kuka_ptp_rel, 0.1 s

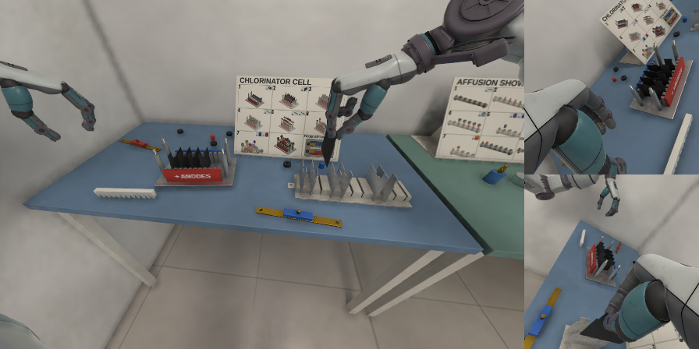R joints 138 42 -86 103 124 -60 -33, 679 6 221, 0 14 -99, -1 99 14, 0, tips 21 51 152, 25 66 154, 9 56 78. L joints 22 66 63 110 88 -104 -12, 470 661 206, 0 0 -100, -97 26 0, 50, tips 22 -23 153, 30 -93 154, 6 -93 154. Torso joints 276. Camera 258 30 414, 71 28 -65, 37 -93 0

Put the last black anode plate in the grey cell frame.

R: PTP_REL {A1 0.98, A2 -1.64, A3 -0.14, A4 -0.08, A5 -0.44, A6 0.64, A7 1.37}
L: PTP_REL {A1 0.21, A2 0.37, A3 0.25, A4 -0.10, A5 0.28, A6 -0.20, A7 0.22}
L: GRIP(50.2)
SET_torso({t1 -4.2})
